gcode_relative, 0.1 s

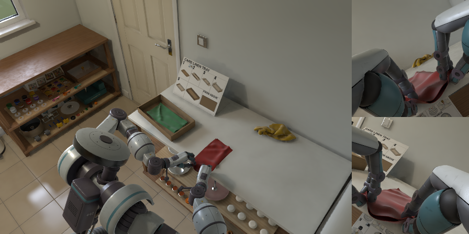R 637 -174 822, 55 30 -78, 76 22 62, 0, tips 21 46 154, 31 63 155, 6 62 155. L 627 -70 815, 57 -26 -78, -77 16 -62, 0, tips 22 -50 152, 30 -68 154, 6 -68 153. Base. Camera -128 -816 2293, 47 53 -71, 71 -70 -6

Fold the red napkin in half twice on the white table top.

T2 G91 G1 X0.0 Y0.0 Z0.0 A0.0 B0.0 C0.0 S0.3
